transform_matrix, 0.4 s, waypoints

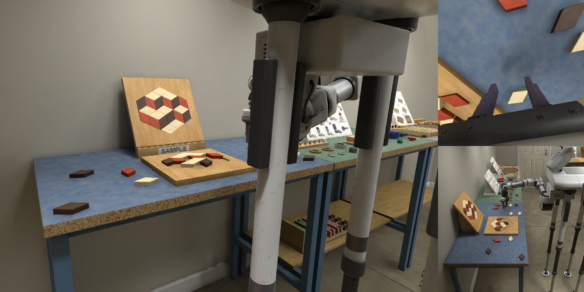R 635 -258 79, 1 0 -100, -49 -87 -1, 52. Base. Camera -232 492 300, 81 -54 -21, -55 -84 2
matrix: 0.871 -0.491 0.006 0.635 -0.491 -0.871 0.005 -0.258 0.003 -0.007 -1.000 0.079; gripper: 0.052
base: 0.000 0.000 0.000

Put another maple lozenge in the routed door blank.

matrix: 0.548 -0.837 0.005 0.587 -0.837 -0.548 -0.003 -0.415 0.005 -0.002 -1.000 0.066
